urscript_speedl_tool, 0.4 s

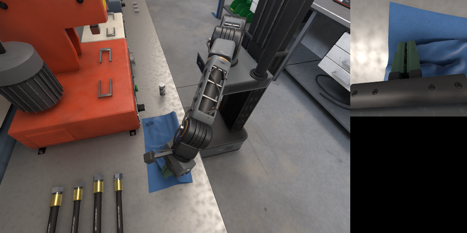R -20 545 180, -41 88 -25, -52 0 85, 2. Camera 578, 1 80 60, 100 -1 0

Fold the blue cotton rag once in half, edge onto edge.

speedl(in_tool([0.049, 0.008, 0.014, -0.03, 0.30, 0.07]), a=5)
rq_move(255)
